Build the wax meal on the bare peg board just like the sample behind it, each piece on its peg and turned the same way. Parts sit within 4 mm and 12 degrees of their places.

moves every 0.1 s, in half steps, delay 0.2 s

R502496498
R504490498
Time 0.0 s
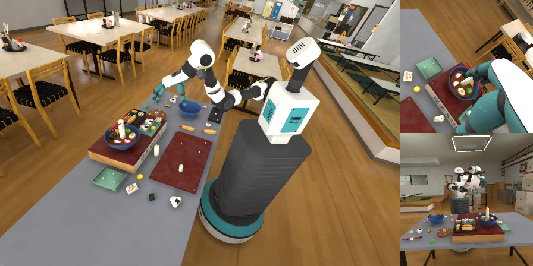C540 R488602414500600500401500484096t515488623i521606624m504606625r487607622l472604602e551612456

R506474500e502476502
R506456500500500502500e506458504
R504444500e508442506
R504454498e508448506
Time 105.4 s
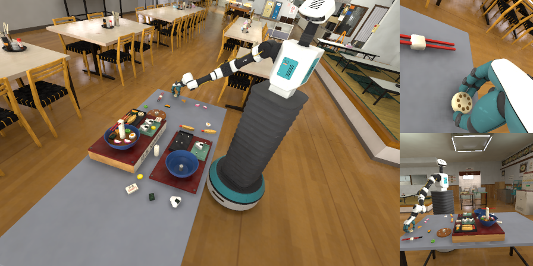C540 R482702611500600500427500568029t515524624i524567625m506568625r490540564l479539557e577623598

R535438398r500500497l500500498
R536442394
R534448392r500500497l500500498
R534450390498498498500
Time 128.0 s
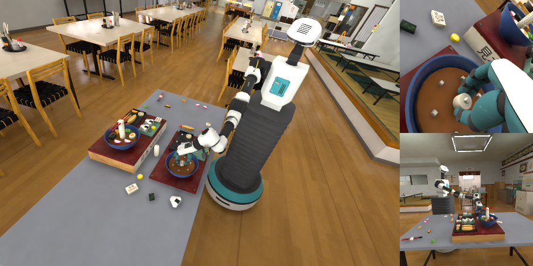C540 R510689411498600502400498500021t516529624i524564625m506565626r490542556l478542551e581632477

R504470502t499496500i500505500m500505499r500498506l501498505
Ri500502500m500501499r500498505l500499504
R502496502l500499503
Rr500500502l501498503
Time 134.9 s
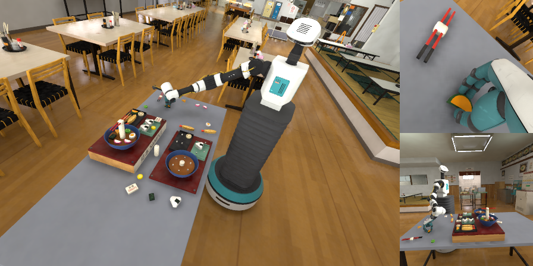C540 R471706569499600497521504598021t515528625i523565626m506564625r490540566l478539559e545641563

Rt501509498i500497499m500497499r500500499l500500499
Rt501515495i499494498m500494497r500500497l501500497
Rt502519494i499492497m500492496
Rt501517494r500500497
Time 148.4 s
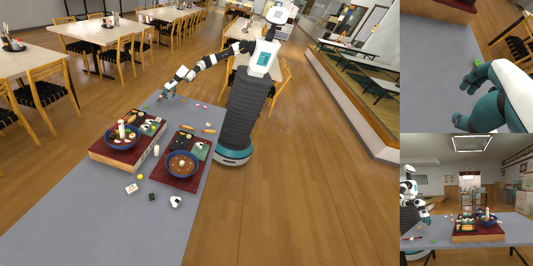C540 R473687570500600500416500446037t515521624i524573625m507573625r490540566l479539559e539636652

B496490504
B494485507
B493480509
B491475511
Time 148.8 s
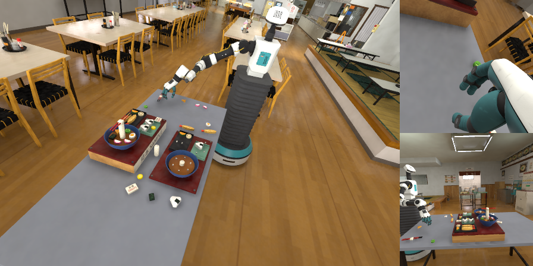C540 R472687569500600500417500445037t515521624i524573625m507573625r490540566l479539559e537636652

B489471512
B487467514
B486464516
B486462517
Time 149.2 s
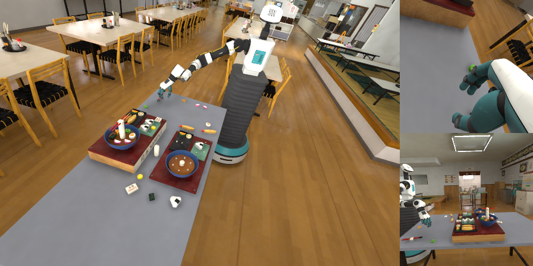C540 R463687569500600500419500442037t515521624i524573625m507573625r490540566l479539559e525636653

B485459518
B484458518
B484458519
B485459518
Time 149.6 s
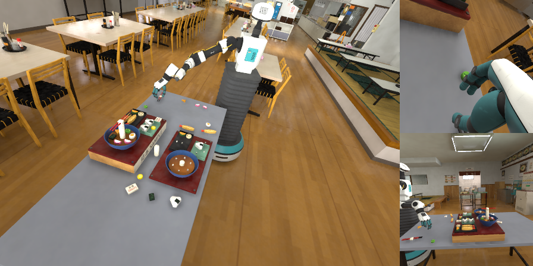C540 R452687567500600500422500438037t515521624i524573625m507573625r490540566l479539559e509636654

B485460517
B486462517
B487465516
B488467514
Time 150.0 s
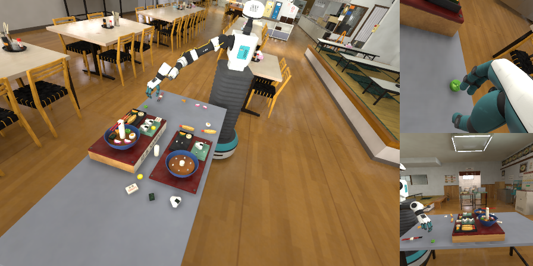C540 R440687564500600500425500434037t515521624i524573625m507573625r490540566l479539559e494636655

B489471512
B490476511
B492481509
B494485507
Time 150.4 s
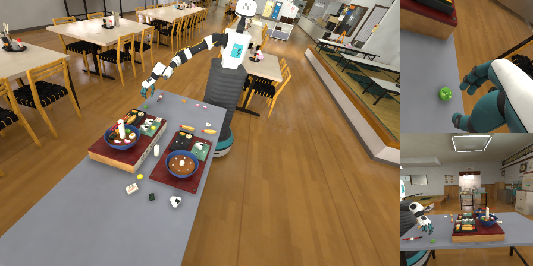C540 R433687562500600500427500431037t515521624i524573625m507573625r490540566l479539559e484636654

B497491504
hold
hold
hold
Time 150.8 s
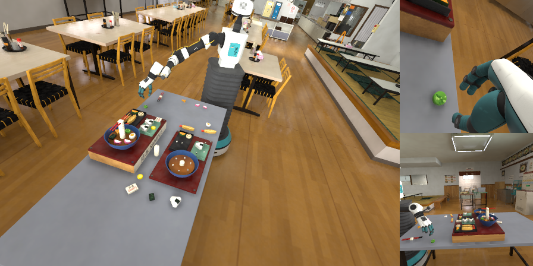C540 R429687561500600500429500430037t515521624i524573625m507573625r490540566l479539559e478636654

hold
hold
R500504498500508500500
R502512494500518500500
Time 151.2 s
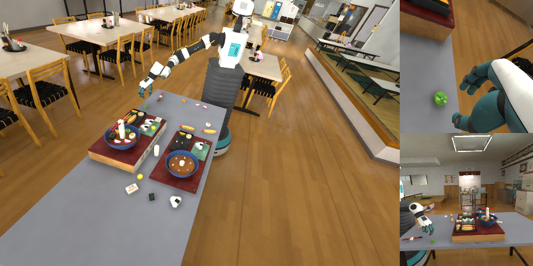C540 R430687561500600500429500430037t515521624i524573625m507573625r490540566l479539559e478636654

R505524488500530500500
R503534484500540500500
R503548480500548500500
R503556480500550502500
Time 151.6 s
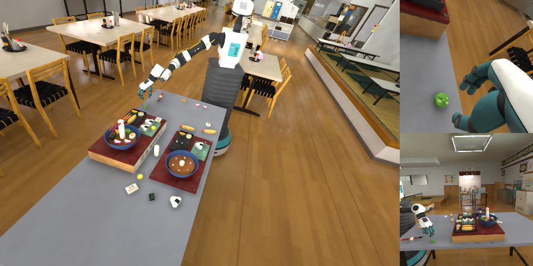C540 R430692559501600500417501444037t515520624i524573625m507573625r490540566l479539559e486642646

R505556484500536502500
R504550492500520502500
R502534500500508502500
R504520504t500505500i500495500m500495500
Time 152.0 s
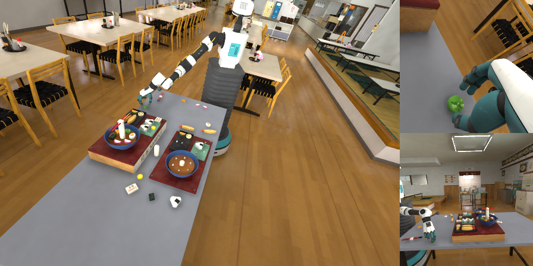C540 R430703555501600500406501467037t515520624i524573625m507573625r490540566l479539559e497645632

hold
Rt500505500i500495500
Rt500504500i500495500m500495500
Rt500504500i500495500
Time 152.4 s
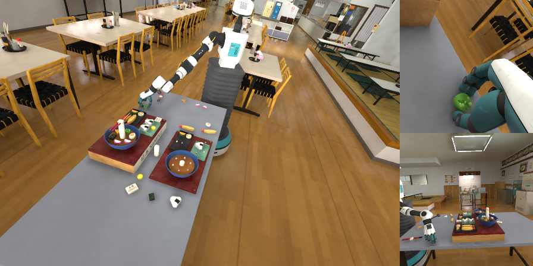C540 R430706555500600500405500468029t515524624i524569625m507569625r490540566l479539559e499646630

Rt500505500i500495500m500495500
Rt500501500i500494500m500501500
Rt500505499i499498499m500499499
Rt501512497i499496498m500496498r500500498l500501498
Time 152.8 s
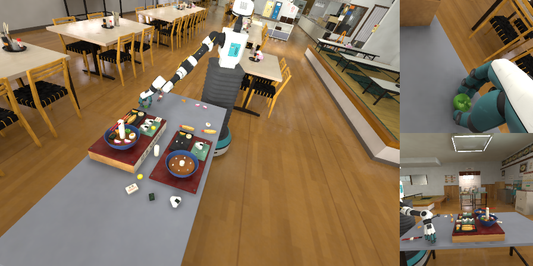C540 R430706555500600500405500468025t515525625i524565626m507566626r490540566l479539559e499646630

R502500504t502519495i498493497m499492497r500500497l501500497
Rt502519495l501501497
Ri499492498m499492498r500500497l501501497
R502492502r500500497
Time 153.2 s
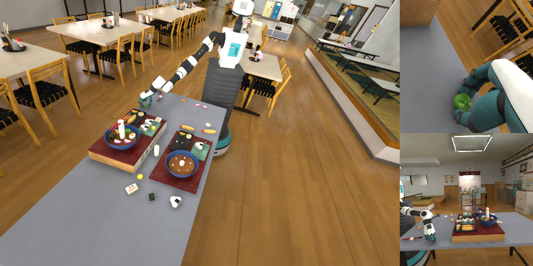C540 R430706555500600500405500468023t515527624i524564625m506565625r490540563l479539557e499646630

R504480502l500500498
R516468497500496502500t501517495m500492497r499500497l500500498
R538460492500490500500
R563466483500482500500i498491497r500501497l500501498
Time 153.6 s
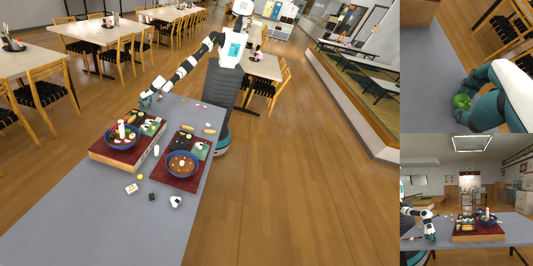C540 R431704555500600500405500468022t515527624i524564625m506565625r490540560l479540554e498646632

R581476476500478500500
R587492475500476500500
R579498476500478500500r500501499l500501499
R561500483500482500500
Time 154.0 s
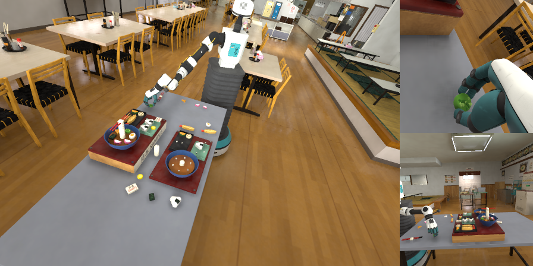C540 R443699551500600500410500457022t515527624i523564625m506565625r490541557l479541552e499649636

R545500486500488498500
R530500492498492498500r499501499l500500499
hold
R504496502500498500500
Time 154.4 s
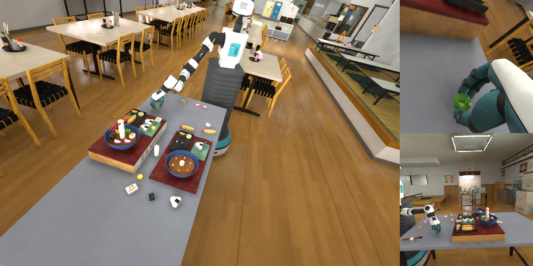C540 R455700547500600500415500447022t515527624i523564625m506565625r490542557l478542551e503654637

hold
hold
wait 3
Rt500517495
hold
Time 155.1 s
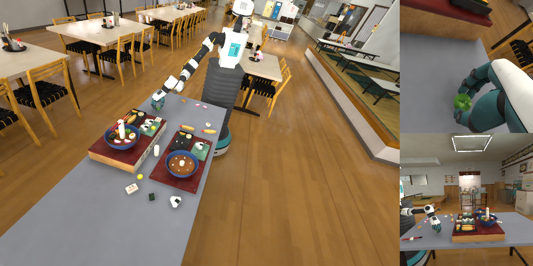C540 R455700547500600500416500446022t515527624i523564625m506565625r490542556l478542551e503654637

hold
R502490502
R502478502e500482500
R502462502e502464498
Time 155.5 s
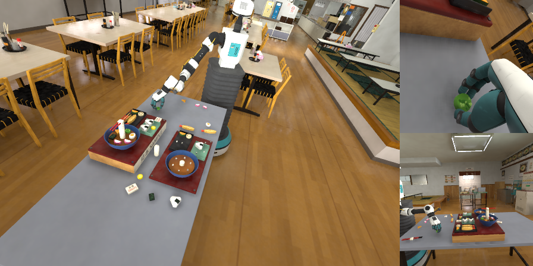C540 R455700547500600500416500446022t514527624i523564625m506565625r490542556l478542551e503654637

R502446502e502448498
R502440502e502446498
R502442502e500448498
R502450502e502452498
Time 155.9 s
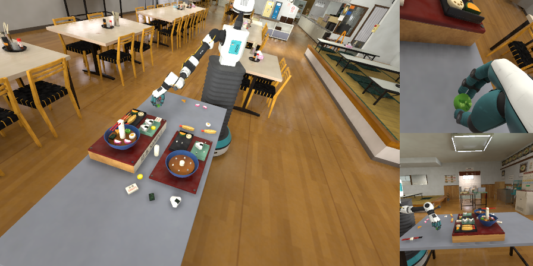C540 R455691547500600500416500446022t514527624i523564625m506565625r490542556l478542551e503646637

R502458502e504454498
R502458502e504454498
R502456502e504454498
R502458502e502454498
